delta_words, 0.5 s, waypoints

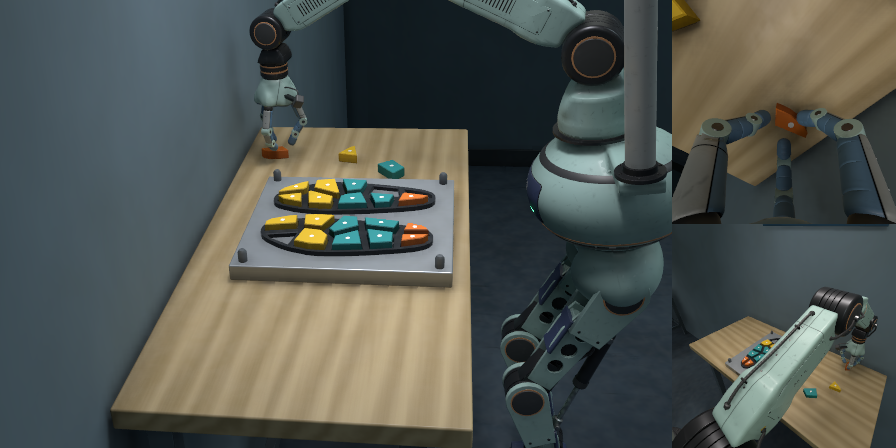R -155 743 1794, 0 100 0, -99 0 -11, 36, tips 0 -26 147, 22 13 146, -23 13 147. Base. Camera 784, -2 47 88, 100 4 0

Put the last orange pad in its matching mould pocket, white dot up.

R left 1 down 12 near 1 tipaway 0 close 2t500502500i498499500m502499500 B500500500
